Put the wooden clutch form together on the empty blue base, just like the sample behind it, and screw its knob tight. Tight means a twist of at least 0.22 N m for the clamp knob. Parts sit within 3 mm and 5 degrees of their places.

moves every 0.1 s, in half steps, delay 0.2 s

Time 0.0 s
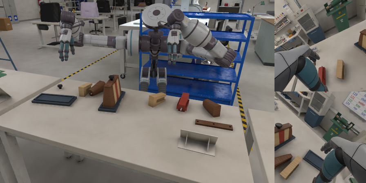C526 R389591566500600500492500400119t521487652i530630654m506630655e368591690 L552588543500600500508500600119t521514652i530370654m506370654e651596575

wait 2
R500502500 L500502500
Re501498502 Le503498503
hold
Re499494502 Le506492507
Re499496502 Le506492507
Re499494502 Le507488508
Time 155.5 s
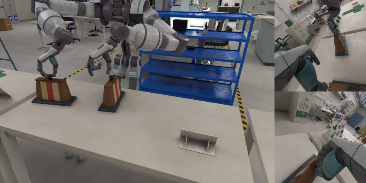C526 R367612531501600499400501500025t520534653i534579654m509579654e333520621 L449599506500600500594500535046t521487652i522397653m509446592e567573571

R502500502502544502500
R502500502502520502500
hold
hold
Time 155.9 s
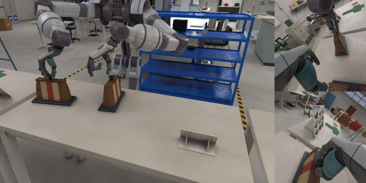C526 R367612531500600500406501535025t520534653i534579654m509579654e339524615 L449599506500600500594500535046t521487652i522397653m509446592e567572571

Rt503525493m500487495
R500500502500494500500t501512498i499494499m500494498
R500502502500486500500t500499500i499500500m499500500
R500502502500470500500i500501500m500501500
R500502502500454500500
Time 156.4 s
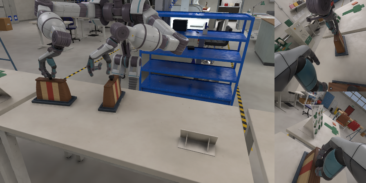C526 R367612531500600500406500533026t521533653i534579654m509580655e339523616 L449599506500600500594500535046t521487652i522397653m509446592e567572571

R500502502500426500500t499500500i500500499m500501500e459474539
R500502502500402500500t499499500i500501500m500502500e443466557
R500500502500388500500t499495500i500504500m500507500e432470574
R500498502498386498500t500491499i500510500m500512499e426480586
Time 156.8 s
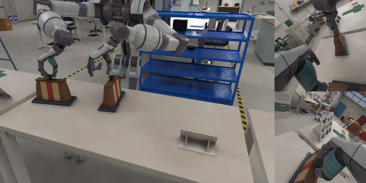C526 R367612531500600500400500494030t521532653i534582654m509581655e332519623 L449599506500600500594500535046t521487652i522397653m509446592e567573571

R500498502498386498500t500492500i499512500m500510500e426488592
R500500502498386498500t501496500i499507500m500505500e432496592
R500498500498392498500i500501500e442500583
R498498500498400496500e458494569
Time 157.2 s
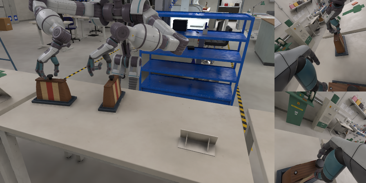C526 R367612531499600501435500424049t521523653i534593654m509592654e318515639 L449599506500600500594500535046t521487652i522397653m509446592e567573571

R500500502500414496500e475484547
R498496498498432496500e487482528
R500500498498444496500e492490516
R500502500500448496500
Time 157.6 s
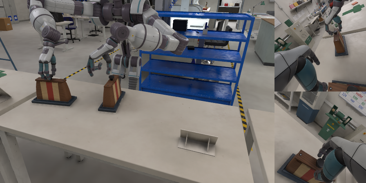C526 R367612531498600501495501400049t521523653i534592654m509593654e313512648 L449598506500600500594500535046t521487652i522397653m509446592e567572571

R498496498500448498500
R498500498500450498500e496512502
R498502500500450498500e492532502
R498500498500450498500e488552504
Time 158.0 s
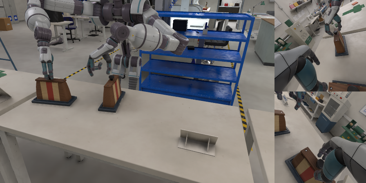C526 R367612531499600500531501405049t521523653i534592654m509593654e312513649 L449599506500600500594500535046t521487652i522397653m509446592e567573571

R498500498500450498500e488564502
R500500500500446498500e494568494
R500500500500438498500e502568486
R498498498500434498500e513560472
